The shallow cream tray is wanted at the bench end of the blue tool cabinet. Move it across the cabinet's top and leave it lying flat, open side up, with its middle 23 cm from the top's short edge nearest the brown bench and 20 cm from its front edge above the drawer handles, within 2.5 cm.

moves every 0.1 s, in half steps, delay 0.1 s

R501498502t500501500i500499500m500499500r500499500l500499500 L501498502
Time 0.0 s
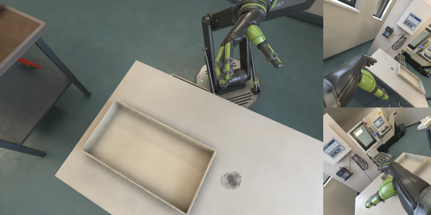C567 R543595311530527409405503469096t515488623i521606624m504606625r487607622l472604602e491577404 L660600346411542482476492597096t515512623i521394624m504394625r487393622l472396602e720647404

R496502501502500506500t500512501i500488501m500488500r500488500l500491505
R487510500508502514500t500511501i500487501l500492504
R475520496514504525500t500515501i500487501m500488500r500489500
R465528494519506536500t500513500i500488500m500488500r500489500l501490504
R456536491524504542500t500513500i500488500m500488500r500488500l500487502
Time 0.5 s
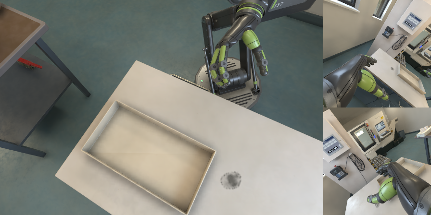C567 R538600310524539411405492471075t515502624i521591626m504593625r488594622l472594607e492576405 L660600346411542482476492597096t515512623i521394624m504394625r487393622l472396602e720647404

R450542490529502548500t500512500i500490500m500488500r500488500l500487501
R447546490530500550500t500512500i500489500m500488500r500488500l500490500
R446550488532496549500t500499500i500499500m500499500r500493500l500497499
R446550488536494548500t501509499i500494499m500498499r500494500l500496500
R446552488538492547500t500502500i500496500m500495500r500496500l500496500
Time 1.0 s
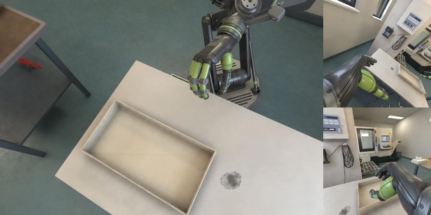C567 R523614307501568427416460462048t515516625i521577626m504579625r488577622l473578609e494572407 L660600346411542482476492597096t515512623i521394624m504394625r487393622l472396602e720647404

R446556488538488544500i500495500m500495500e506498491
R446558488538486541500t499502500m500496500r500498500e495510486
R444562489540482540500t500509498i500495499 L500498503
R443564490542480539500t501520496i500490498m500496499
R443564490542480536500t500505500i500497500m500498500
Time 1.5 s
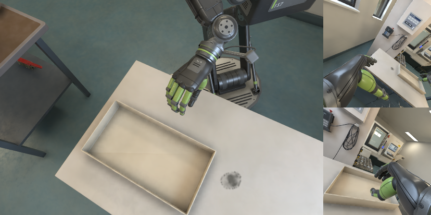C567 R507632305477586455443451434033t515524623i521570625m504574625r488573622l473575609e496571404 L660600346411542482476492597096t515512623i521394624m504394625r487393622l472396602e720647404

R444566492544478532500t500493502i500504501
R448564494542476526500e507504472
R452560496537478522500e494516475
R460548497529482516500e495514476
R473534500521488512500
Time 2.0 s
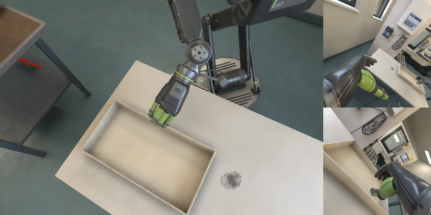C567 R491650304460590484470471409036t515522625i521572626m504572625r488573622l473575609e498571397 L660600346411542482476492597096t515512623i521394624m504394625r487393622l472396602e720647404

R487518502512492506500
R497504502504496502500
R500496503
hold
hold
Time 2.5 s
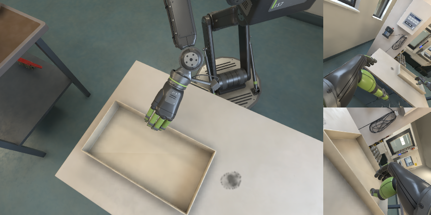C567 R488654304458590489476477406036t515521625i521572626m504572625r488573622l473575609e499572394 L660600346411542482476492597096t515512623i521394624m504394625r487393622l472396602e720647404

hold
R502496503
R504494505
hold
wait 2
R498514504t500503499i500499499r500498500l500498500
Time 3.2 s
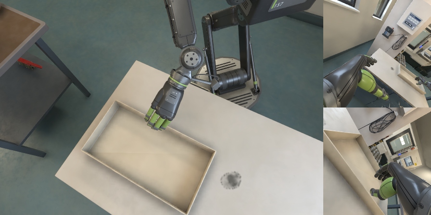C567 R488654304458590489476477406036t515521625i521572626m504572625r488573622l473575609e499572394 L660600346411542482476492597096t515512623i521394624m504394625r487393622l472396602e720647404

R495534506501502502500t500508499i500496499m500499500r500494500l500495500
R489550508t500505500i500495500m500496500r500495500l500496500
R486556508t500504500m500495500r500495500l500495500
R487552510t500503500i500497500r500495500l500495500
R487542510t500504500i500495500m500495500r500495500l500495500
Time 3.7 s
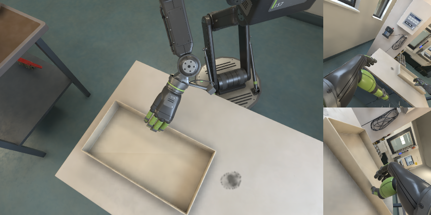C567 R486664305457590490476477406026t515527624i521568625m504569625r488568622l472570609e494579392 L660600346411542482476492597096t515512623i521394624m504394625r487393622l472396602e720647404

R492530509500500500500i500495500m500496500r500495500l500495500
R495518506t500503500m500495500r500494500l500495500
R498508504t500504500i500495500m500495500r500495500l500495500
Rt500504500i500495500m500495500r500494500l500495500
Rt500502500i500495500m500495500r500494500l500495500
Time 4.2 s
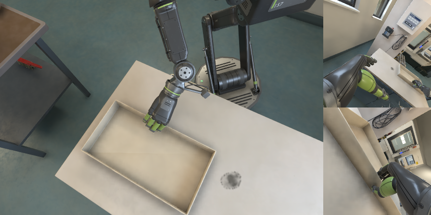C567 R484672306457590490475478406015t515531624i521562625m504562625r488559622l472562609e490585391 L660600346411542482476492597096t515512623i521394624m504394625r487393622l472396602e720647404

Rt500499500i500495500m500495500r500494500l500494500
Ri500495500m500495500r500495500l500494500
Ri500495500m500495500
Ri500495500m500495500
Rt500504499i500499499m500500499r500498500l500497500
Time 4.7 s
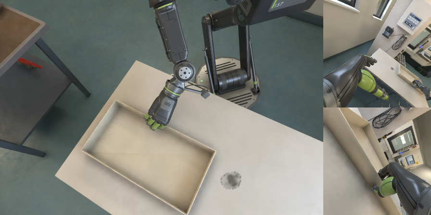C567 R484672306457590490475478406008t515531625i521554626m504555625r488552622l472554609e490585391 L660600346411542482476492597096t515512623i521394624m504394625r487393622l472396602e720647404

Rt500508498i500498498m500501499
Rt501512497i500497498m500500499
R501496504t500509498i500498499
R505496516i499497499r500499500
R508496531i499495498
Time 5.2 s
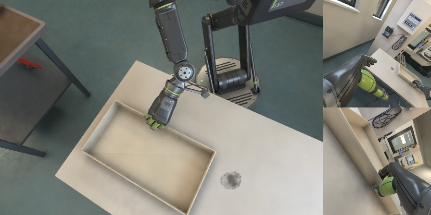C567 R484673307457590490475478406002t516535624i521552625m504553624r488550622l472551609e490585391 L660600346411542482476492597096t515512623i521394624m504394625r487393622l472396602e720647404

R514496552500502497500i499493498m500499500r500497498l501499499
R518496571
R522498586500502497500
R524498592501502494500t500506499i500493498m500499500r501498499
R521498584t500507498r501499500l500501500
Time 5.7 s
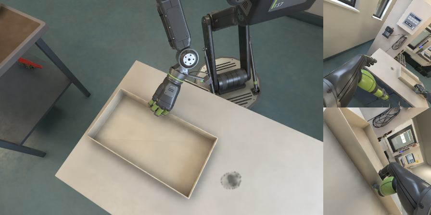C567 R488672321459591490474478406001t515536624i521552625m504552624r487549621l472550609e491579400 L660600346411542482476492597096t515512623i521394624m504394625r487393622l472396602e720647404

R518500571502502496500
R514500552e501490532
R509500536t500507498i499491497m500498500e494504529
R504500519e493506518
hold
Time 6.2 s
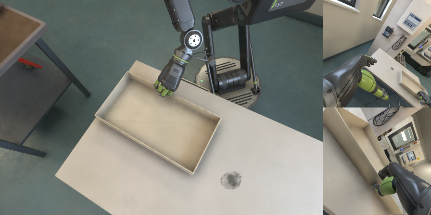C567 R493672338462592490473479406001t515536624i521552626m504552625r488549622l472551609e491576411 L660600346411542482476492597096t515512623i521394624m504394625r487393622l472396602e720647404

R501500502t501509497i499491496m500499499
Rt501510497i499490496m500499499
Rt501508498i499493497
Rt500503499i500498499
Rt500499500i500501500m500501500r500501500l500501500
Rt500496500i500503500m500503500r500504500l500504500
Rt500495500i500505500m500506500r500506500l499506500
Rt500482500i500518500m500518501r500522500l499518501
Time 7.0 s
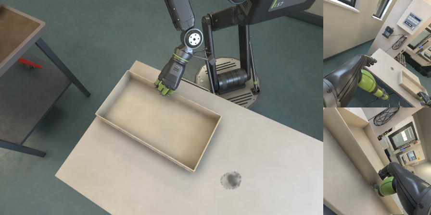C567 R493672339462592491473479406003t515535624i521554626m504552625r488550622l472552609e491576411 L660600346411542482476492597096t515512623i521394624m504394625r487393622l472396602e720647404

Rt500476500i500526500m500522501r500527501l499523501
R501496502t500483500i500520499r500521500
Ri500512499m500514500l500513500
Rt500499500r500505499l501508499
hold
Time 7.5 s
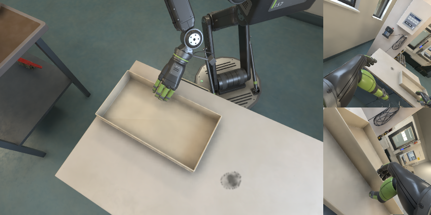C567 R493672339462592491473479406050t515513624i521578625m504576626r488578622l471578610e491576411 L660600346411542482476492597096t515512623i521394624m504394625r487393622l472396602e720647404

hold
hold
hold
R501494502
R501482502e502498516
R504466502e501496532
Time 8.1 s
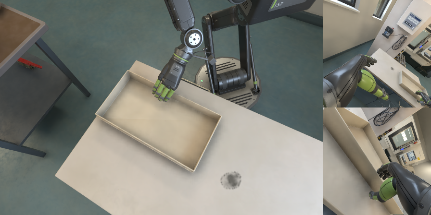C567 R493672339462592491473479406053t515512624i521580625m504581625r488581622l472583609e491575411 L660600346411542482476492597096t515512623i521394624m504394625r487393622l472396602e720647404

R507446502500500503500e507490542
R510428503501500504500e511484552
R514410505e514486562
R519402506e511494564
R520416507e501510552
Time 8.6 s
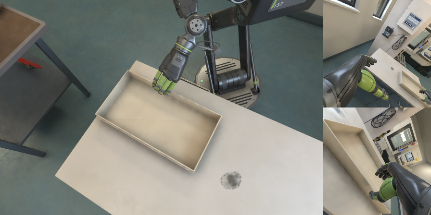C567 R494656339460591491473479406053t515513624i521580625m504581625r488581622l472583609e493573424 L660600346411542482476492597096t515512623i521394624m504394625r487393622l472396602e720647404

R518438507e494518535
R511466504e494514515
Re497506502
R502498499
hold
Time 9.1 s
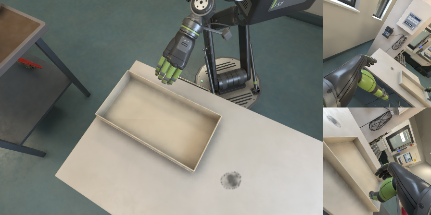C567 R498642340459591492473479406053t515513624i521580625m504581625r488581622l472583609e493575433 L660600346411542482476492597096t515512623i521394624m504394625r487393622l472396602e720647404

R501498502
hold
hold
hold
hold
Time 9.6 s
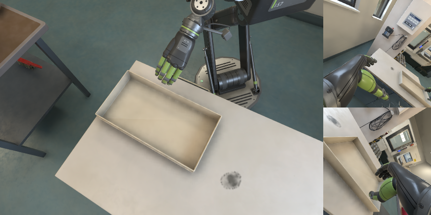C567 R498642340459591492473479406053t515513624i521580625m504581625r488581622l472583609e493575433 L660600346411542482476492597096t515512623i521394624m504394625r487393622l472396602e720647404

hold
hold
hold
hold
hold
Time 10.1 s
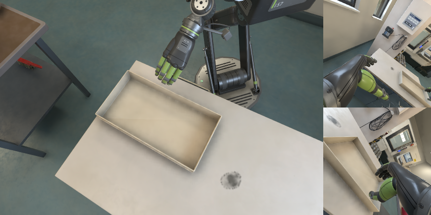C567 R498642340459591492473479406053t515513624i521580625m504581625r488581622l472583609e493575433 L660600346411542482476492597096t515512623i521394624m504394625r487393622l472396602e720647404

done
